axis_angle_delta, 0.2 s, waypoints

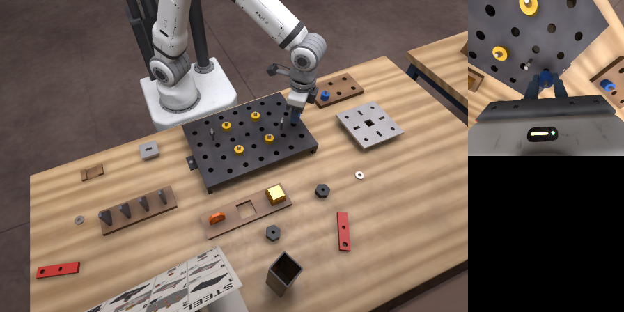R 435 290 869, 0 0 -100, -71 70 0, 27. Base. Camera 909 -76 1522, -53 17 -83, 38 92 -5

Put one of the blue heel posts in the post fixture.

position: 0.1 0.1 -0.4; gripper: 0.0
